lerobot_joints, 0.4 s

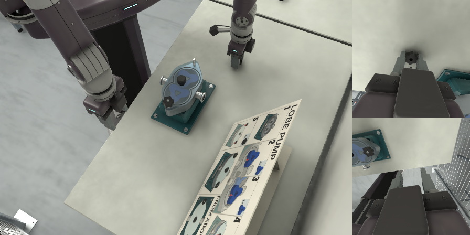R joints -18 21 32 97 0 30 -22, 414 -73 232, 0 0 -100, 65 -76 0, 49. L joints 44 31 76 72 8 2 -11, 253 375 20, 0 0 -100, 66 -75 0, 32. Torso joints 893. Base. Camera 852 -23 943, -46 11 -88, 38 92 -8
{"right_j1.pos": -18.1, "right_j2.pos": 21.1, "right_j3.pos": 31.7, "right_j4.pos": 97.1, "right_j5.pos": 0.1, "right_j6.pos": 29.9, "right_j7.pos": -22.3, "right_grip.pos": 53, "left_j1.pos": 44.3, "left_j2.pos": 30.9, "left_j3.pos": 75.8, "left_j4.pos": 71.6, "left_j5.pos": 7.6, "left_j6.pos": 1.5, "left_j7.pos": -10.9, "left_grip.pos": 34, "t1.pos": 892.7, "forward.pos": 0.0, "left.pos": 0.0, "turn_left.pos": 0.0}

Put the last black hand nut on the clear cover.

{"right_j1.pos": -18.0, "right_j2.pos": 21.0, "right_j3.pos": 31.7, "right_j4.pos": 97.1, "right_j5.pos": 0.1, "right_j6.pos": 29.9, "right_j7.pos": -22.3, "right_grip.pos": 53, "left_j1.pos": 44.1, "left_j2.pos": 28.6, "left_j3.pos": 75.1, "left_j4.pos": 74.3, "left_j5.pos": 7.3, "left_j6.pos": 1.8, "left_j7.pos": -10.3, "left_grip.pos": 23, "t1.pos": 892.8, "forward.pos": 0.1, "left.pos": 0.1, "turn_left.pos": 0.0}
